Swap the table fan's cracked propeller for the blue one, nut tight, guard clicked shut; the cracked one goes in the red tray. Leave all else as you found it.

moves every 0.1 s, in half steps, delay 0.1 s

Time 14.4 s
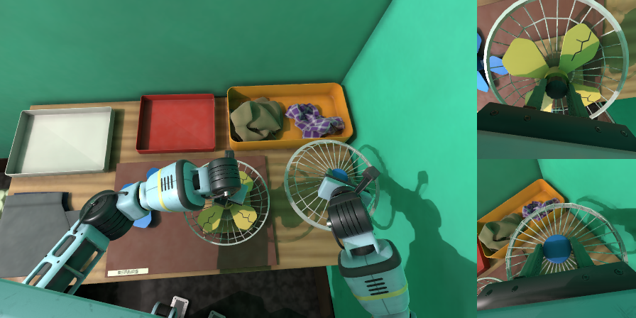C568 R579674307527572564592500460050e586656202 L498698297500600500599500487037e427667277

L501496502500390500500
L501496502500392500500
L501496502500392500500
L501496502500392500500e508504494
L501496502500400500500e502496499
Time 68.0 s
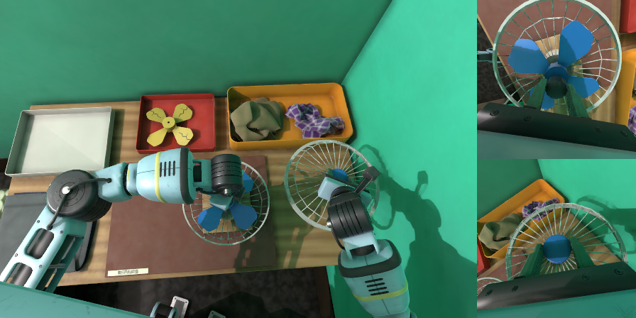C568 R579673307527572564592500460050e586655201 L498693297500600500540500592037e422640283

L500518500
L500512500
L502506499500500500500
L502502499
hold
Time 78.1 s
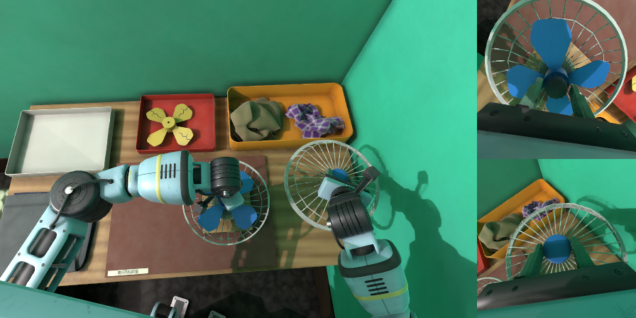C568 R579674307527572564592500460050e586656202 L498697297500600500443500582046e422643283

L499500498500388500500
L500500500500384500500
L500500500500384500500
L500500500501384502500e502494499
L500500500501384502500
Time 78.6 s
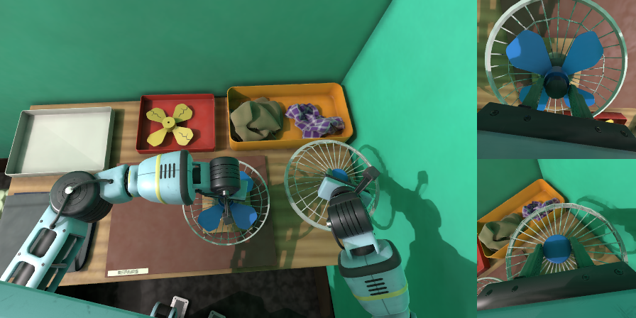C568 R579674307527572564592500460050e586655202 L498697297500600500400500490046e422643283

L502500499500384500500
L500502500500384500500
L498500501500386500500
L500498500500386500500
L500500500501384502500
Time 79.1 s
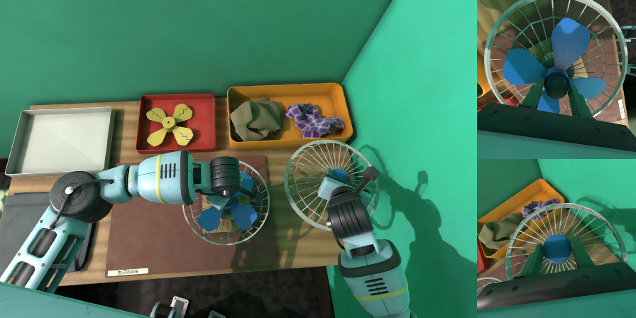C568 R579674307527572564592500460050e586655201 L498697297500600500453500412046e422643283

L500500500501384502500
L500500500501384502500
L500500500501384502500
L499500498501384502500
L499500498502384499500
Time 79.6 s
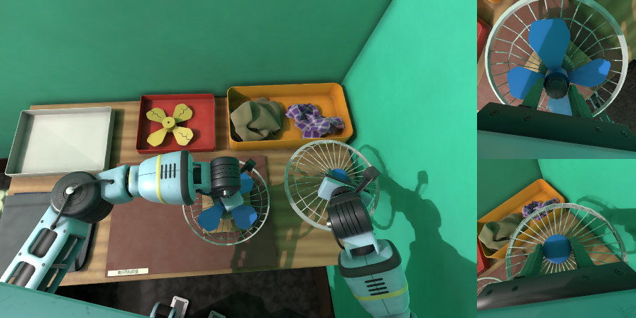C568 R579674307527572564592500460050e586655201 L498697297500600500566500425046e423644283

L500500500502384499500
L500500500500384500500
L500500500498384501500
L500500500501384502500e503496500
L500500500501384502500
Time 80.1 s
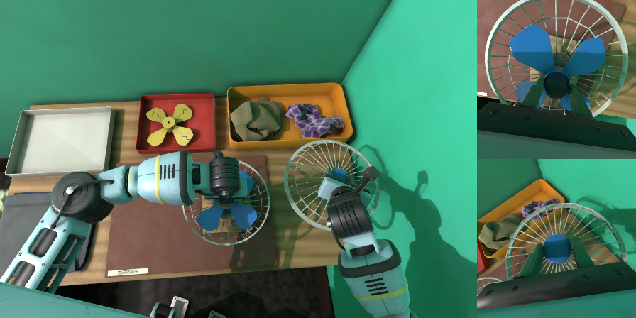C568 R579674307527572564592500460050e586655201 L498697297500600500599500515046e422645283

L499498498500386500500
L500498500500392500484
L500500500500432500500
L500502500500484500500
L500502500500546500500
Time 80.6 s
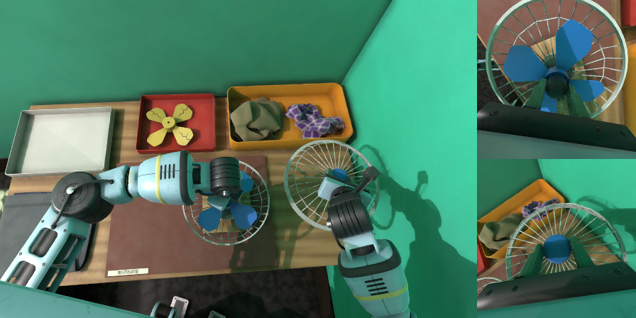C568 R579673307527572564592500460050e586656202 L498696297500600500546500589037e422645283

L500502500500594500500
L500502500500612500500
L500502500500616500504
L500502500499616498500
L500502500499616498500
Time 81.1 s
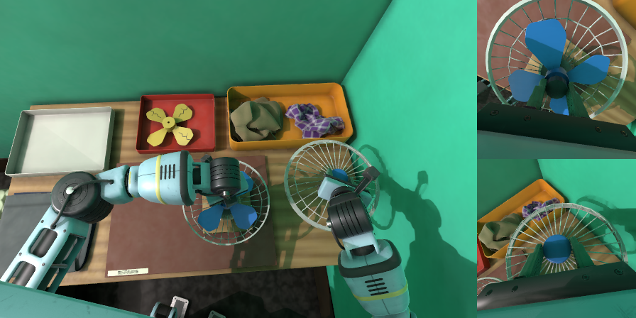C568 R579674307527572564592500460050e586656202 L498696297500600500598500519037e422644283

L500502500500616500500
L500502500500618500500
L500502500499618498500
L500502500499616498500
L500502500499616498500
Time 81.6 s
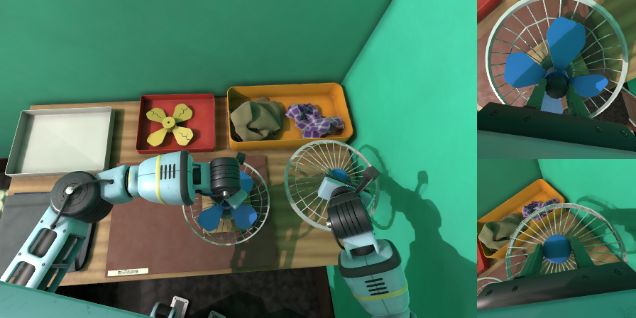C568 R579674307527572564592500460050e586656202 L498697297500600500561500421037e422644283

L500502500499616498500
L500502500497616500500
L500502500497616500500
L500502500497618500500
L500502500497618500500
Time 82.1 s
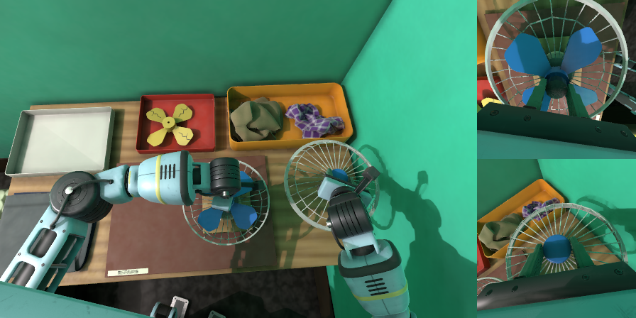C568 R579673307527572564592500460050e586656202 L498697297500600500457500410037e422643283

L500502500499616498500
L500502500500616500500
L500502500498616501500
L500502500500616500500
L500502500500616500500
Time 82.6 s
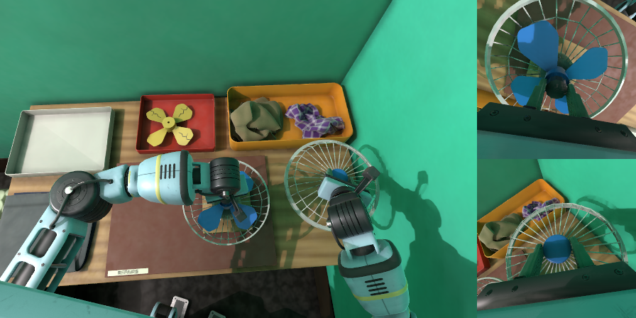C568 R579673307527572564592500460050e586656202 L498697297500600500400500498037e422643283

L500502500498618501500
L500502500500618500500
L500502500499608498500
L500502500500568500500
L500502500500524500500
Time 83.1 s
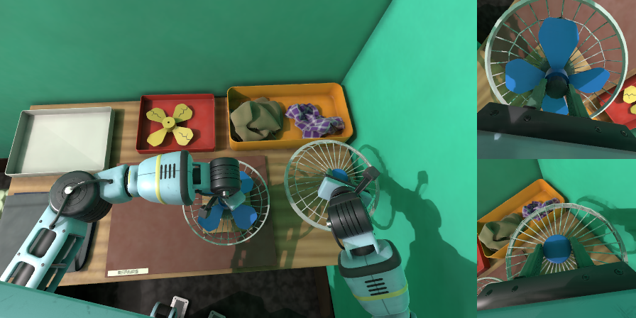C568 R579674307527572564592500460050e586656202 L498697297500600500447500585037e422643283

hold
hold
L500502500500500500514
L500502500500492500509
L500502500500450500500
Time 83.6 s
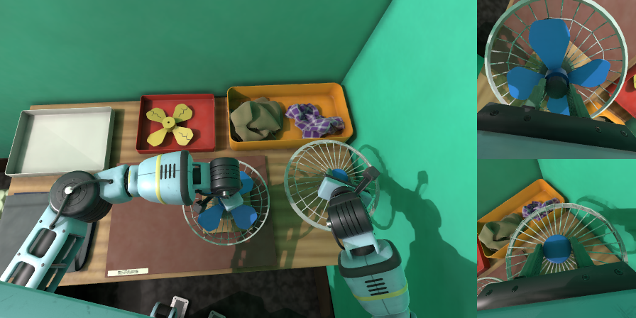C568 R579674307527572564592500460050e586656202 L498697297500600500449500586046e422643283

L500498500500408500500
L500498500500388500500
L500500500500384500500
L500500500500384500500
L500500500500384500500e500494500
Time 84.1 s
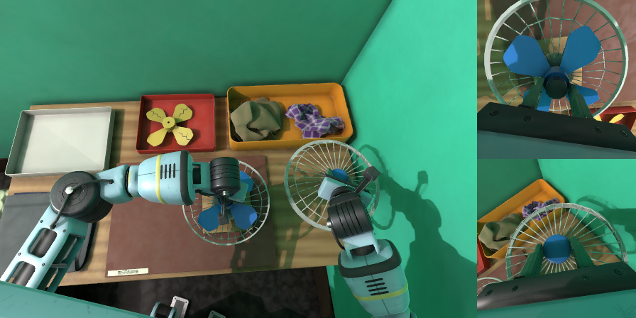C568 R579673307527572564592500460050e586656202 L498697297500600500400500504046e422644283

L500500500501384502500
L500500500501384502500
L499500498500386500500
L500500500500384500500
L500500500500384500500
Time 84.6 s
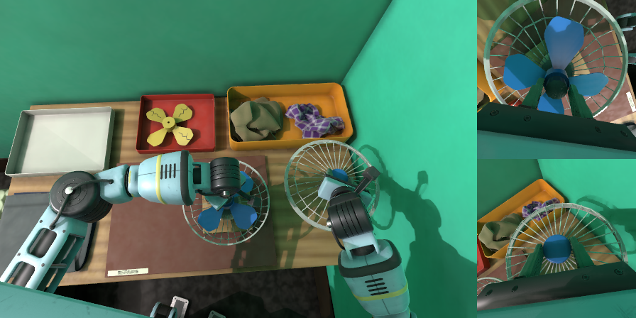C568 R579674307527572564592500460050e586655201 L498697297500600500451500413046e422643283

L502500499500384500500
L500500500501384502500
L500500500501384502500
L500500500501384502500
L499500498500384500500
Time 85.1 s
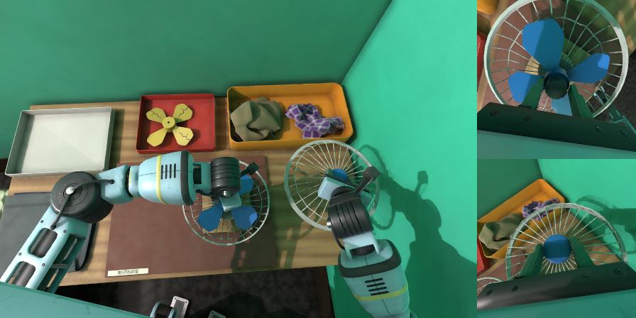C568 R579674307527572564592500460050e586655201 L498697297500600500556500417046e423644283

L499500498500386500500
L498500501501384502500
L500500500501384502500
L502500499501384502500
L500500500500384500500
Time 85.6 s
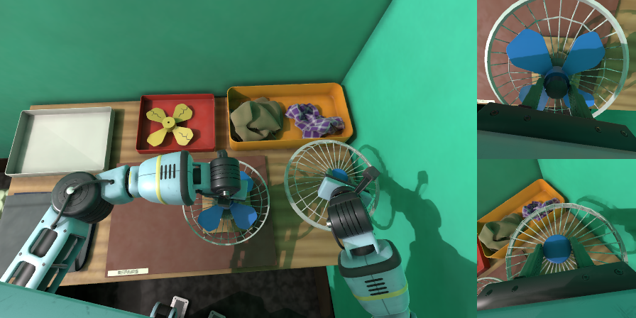C568 R579674307527572564592500460050e586655201 L498697297500600500599500512046e422645283

L500500500500384500500
L498500501501384502500
L500500500501392502484e500494500
L500500500500434500500
L499498498500484500500
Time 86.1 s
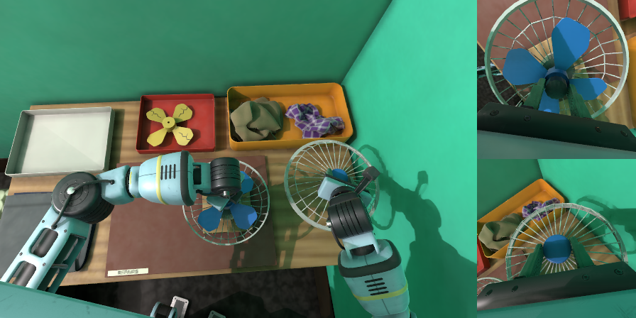C568 R579674307527572564592500460050e586656202 L498697297500600500549500587038e422644283

L500500500500544500500
L500500500500594500500
L500500500499614498500
L500500500499616498504
L500500500500616500500
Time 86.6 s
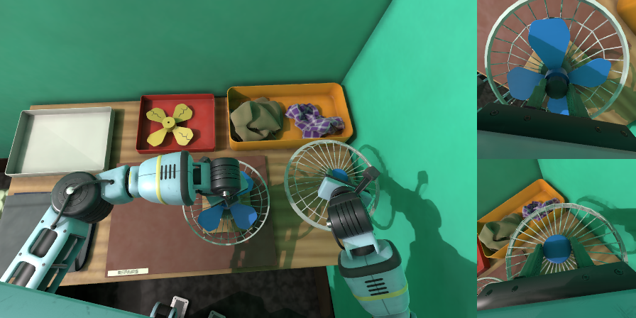C568 R579673307527572564592500460050e586655202 L498697297500600500593500538037e422644283

L500500500500616500500
L500500500499616498500
L500500500499618498500
L500500500499616498500
L500500500499616498500
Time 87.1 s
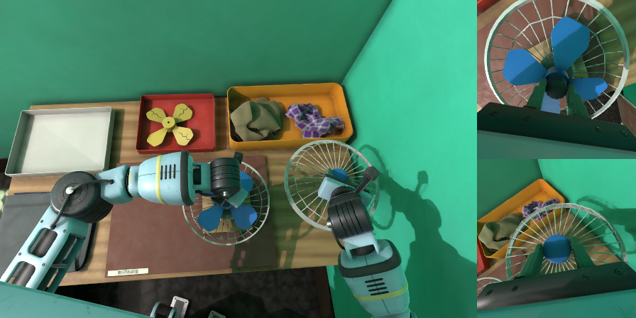C568 R579674307527572564592500460050e586655202 L498697297500600501568500427037e422644283

L500500500499616498500
L500500500497616500500
L500500500497618500500
L500500500497618500500
L500500500497616500500
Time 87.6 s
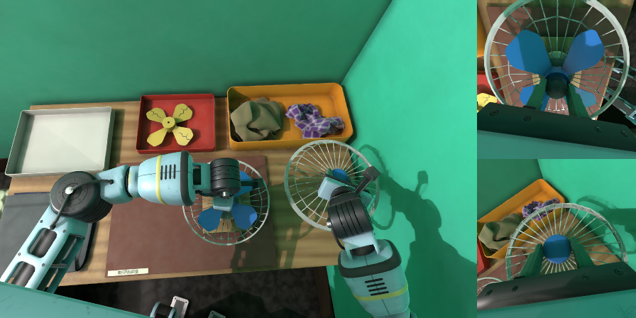C568 R579674307527572564592500460050e586655202 L498697297500600501464501407037e422643283

L500500500497616500500
L500500500497616500500
L500500500497616500500
L500500500498616501500
L500500500500616500500
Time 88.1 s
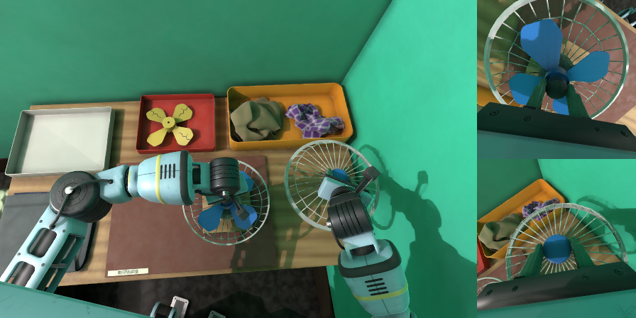C568 R579674307527572564592500460050e586655202 L498697297500600500402500478037e422643283

L499500498500616500500
L499500498500618500500
L499500498500618500500
L500500500500608500500
L500500500498568501500
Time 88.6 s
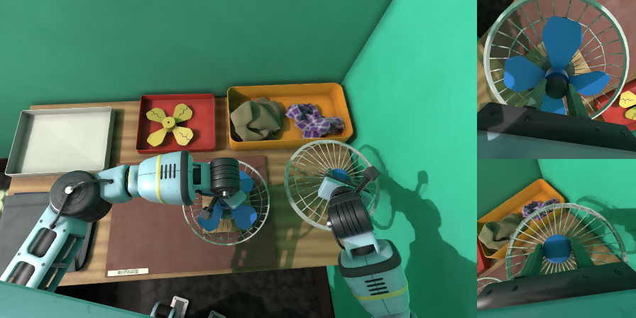C568 R579674307527572564592500460050e586655202 L498697297500600500444500583037e422643283

L500500500500524500500
hold
hold
L499500498500500500514
L499500498500492500509
L500500500500452500500
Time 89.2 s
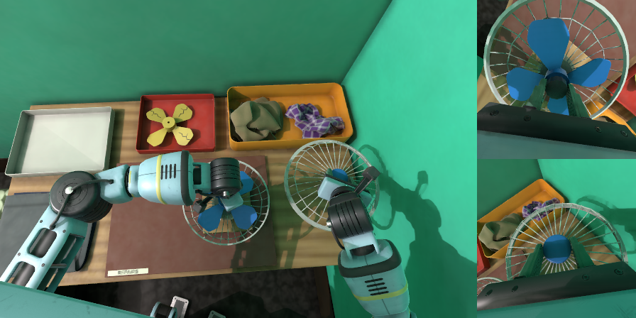C568 R579674307527572564592500460050e586655202 L498697297500600500453500588039e422643283

L500500500500408500500
L500500500500388500500
L500500500500384500500
L500500500500384500500
L500500500500384500500
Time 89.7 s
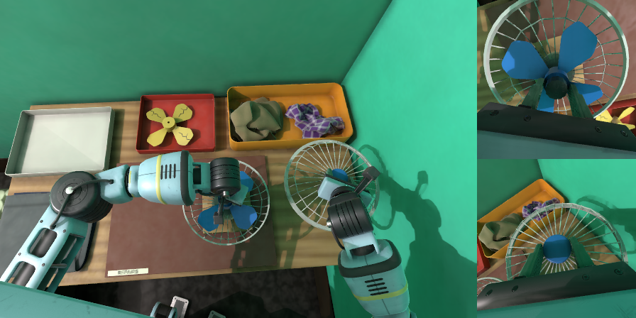C568 R579674307527572564592500460050e586655202 L498697297500600500404500528046e422643283

L500500500501382502500
L500500500501382502500e500494500
L500500500500384500500
L500498500500384500500
L499498498500384500500
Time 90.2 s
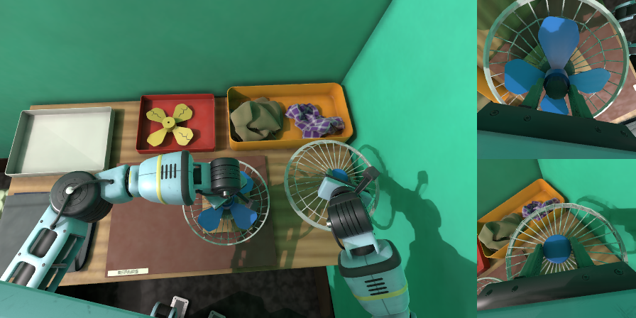C568 R579674307527572564592500460050e586656202 L498697297500600500441500420046e422643283

L500500500501384502500
L500500500501384502500
L502500499500384500500
L500500500502384499500
L498500501501384502500
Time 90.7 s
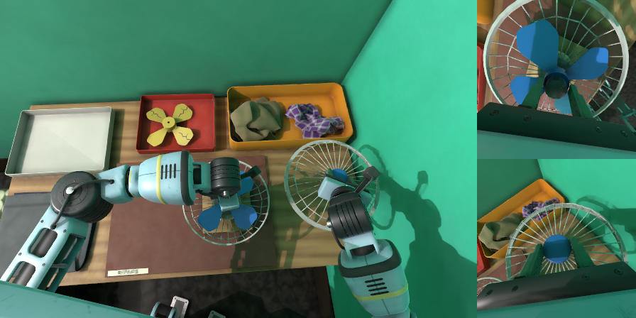C568 R579674307527572564592500460050e586656202 L498697297500600500545500411046e422644283

L500500500501384502500
L502500499501384502500
L499500498500384500500
L499500498500384500500
L500500500500384500500
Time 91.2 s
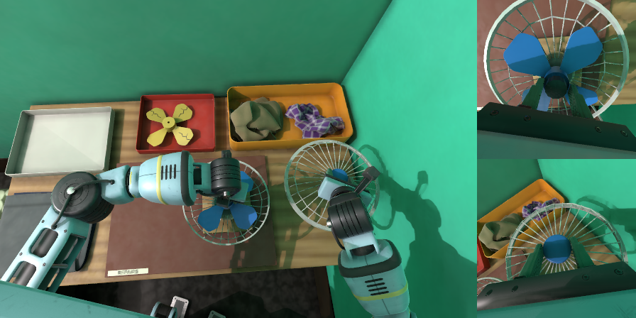C568 R579674307527572564592500460050e586656202 L498697297500600500599500489046e422644283

L500500500501384502500
L500500500501382502500
L500500500500390500484
L500500500500432500500
L498500501500484500500
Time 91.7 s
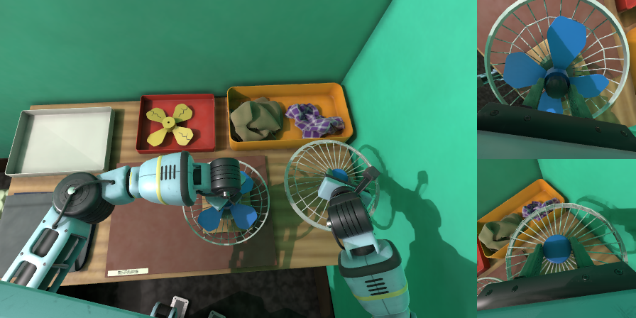C568 R579674307527572564592500460050e586656202 L498697297500600500551500586038e422646283

L498500501500546500500
L498500501500594500500
L498500501500612500504
L498500501500614500500
L500500500500616500500
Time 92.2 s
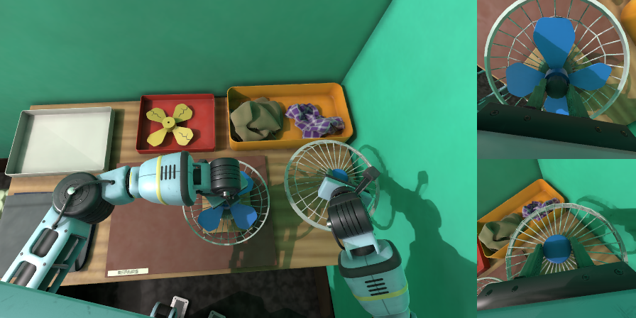C568 R579673306527572564592500460050e586656202 L498697297500600500592500538037e422645283

L500500500499618498500
L500500500499616498500
L500500500500616500500
L500500500499616498500
L500500500499616498500
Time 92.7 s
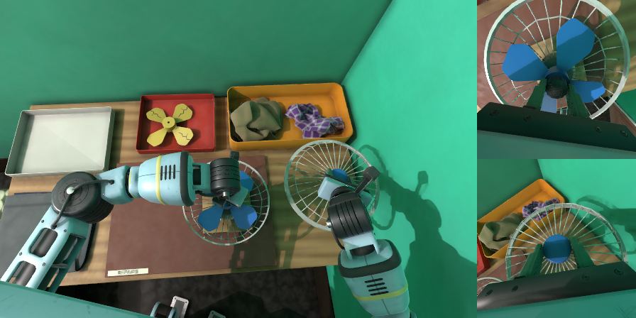C568 R579674307527572564592500460050e586656202 L498697297500600500583500444037e422644283

L500500500499616498500
L500500500499618498500
L502500499497618500500
L502500499497608500500
L502500499499568498500
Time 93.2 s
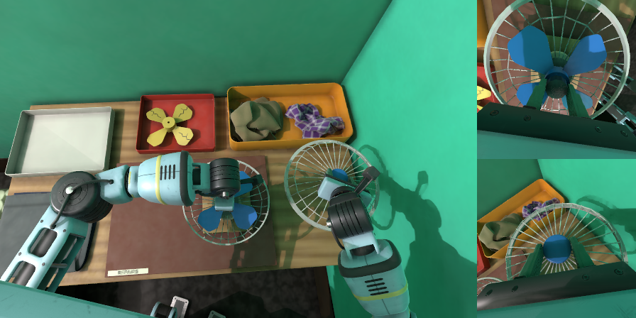C568 R579673307527572564592500460050e586656202 L498697297500600501476501403037e422644283

hold
hold
hold
L502500499498522501500
L502500499498544501500
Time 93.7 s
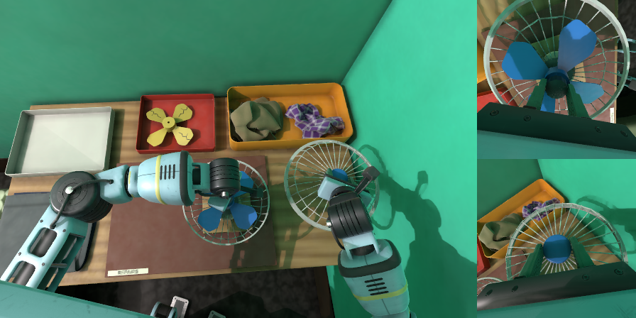C568 R579674307527572564592500460050e586656202 L498697297500600501456501410037e422644283

L502500499497552500500
L502500499497554500500
L502500499497554500500
L502500499500554500500
L500500497500554500500
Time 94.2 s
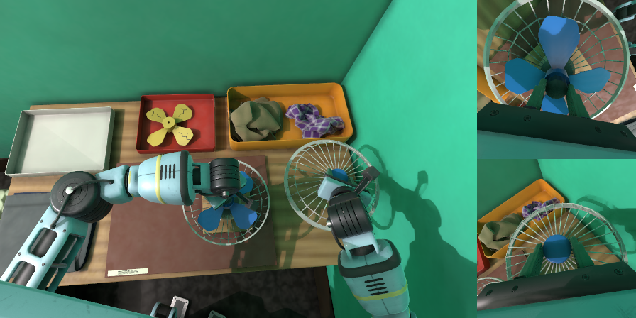C568 R579673307527572564592500460050e586656202 L498697297500600500419500442037e422644283

L500500497498554501500
L500500497498554501500
L500500497499554498500
L500500497497554500500
L500500497498552501500
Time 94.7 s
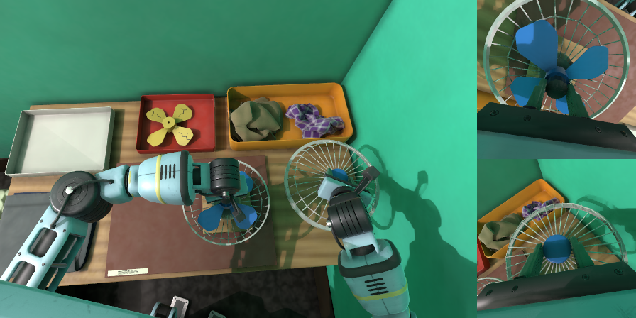C568 R579674307527572564592500460050e586656202 L498697297500600500401500483037e422644283

L500500500502484499500
hold
hold
hold
hold
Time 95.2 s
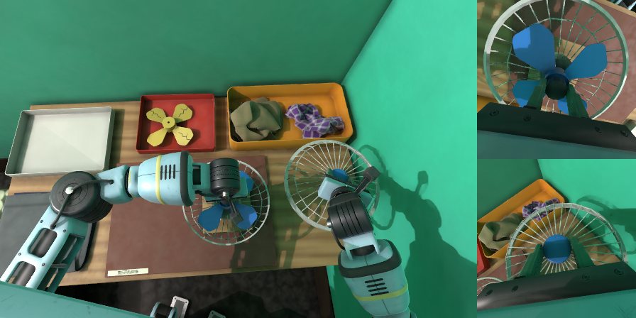C568 R579673307527572564592500460050e586656202 L498697297500600500401500487037e422644283

L500500503500506500490
L500502503502514499500
L500502503502518499500
L500502503500520500500
L500502503500520500500
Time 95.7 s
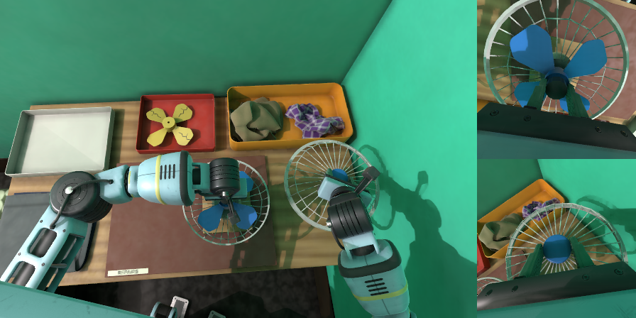C568 R579673307527572564592500460050e586656202 L498697297501600500400501496036e422644283

L500502503500520500500
L500502503500516500500
L500502503500510500500
L500502503500508500500
L500502503500508500500
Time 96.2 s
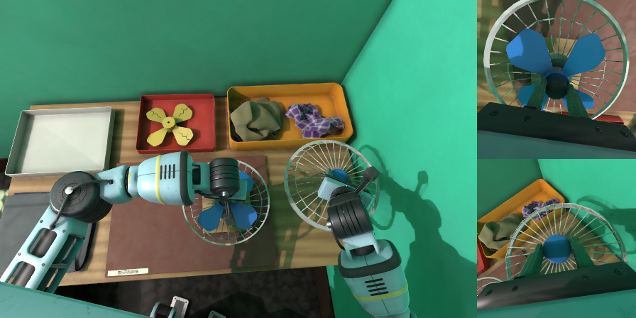C568 R579673306527572564592500460050e586656202 L498697297501600500400501509036e422644283

L500502503500508500500
L500502503500508500500
L500502503500508500500
L500502503500508500500
L500502503500510500500
